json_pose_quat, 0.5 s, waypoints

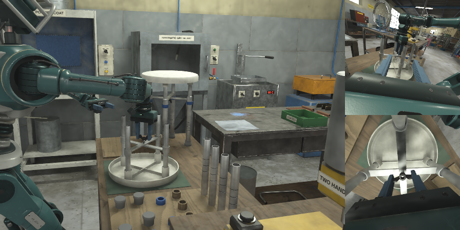R 505 -139 167, -1 0 -100, -56 83 0, 45. L 458 143 250, 12 -99 0, -99 -12 0, 56. Base. Camera -176 -1268 607, 58 78 -25, 81 -59 2
{"right": {"position": [0.505, -0.139, 0.167], "rotation": [0.003, 0.291, -0.957, 0.000], "gripper": 0.045}, "left": {"position": [0.458, 0.143, 0.250], "rotation": [0.468, 0.528, -0.470, 0.530], "gripper": 0.056}, "base": [0.000, 0.000, 0.000]}

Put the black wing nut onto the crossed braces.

{"right": {"position": [0.505, -0.138, 0.162], "rotation": [-0.002, 0.291, -0.957, -0.001], "gripper": 0.035}}
